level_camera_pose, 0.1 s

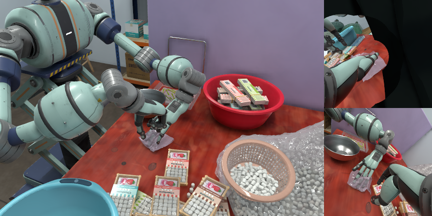R -34 467 576, 0 100 -1, 82 0 57, 23, tips 15 20 125, 15 73 125, 7 44 75, -10 40 66. L 22 575 708, 1 100 9, 72 -7 69, 29, tips 55 -104 75, 26 -144 97, 4 -151 104, -18 -145 97. Camera 575, 0 55 83, 100 0 0
R492617394500600499582500557023t500500500i500500500m500500500r500500500 L506644427501600509572493569029t500500500i500500500m500500500r500500500

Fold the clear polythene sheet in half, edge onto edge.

Rr500500499 L507643429502599510572492569027t501501500m499503503r500501501
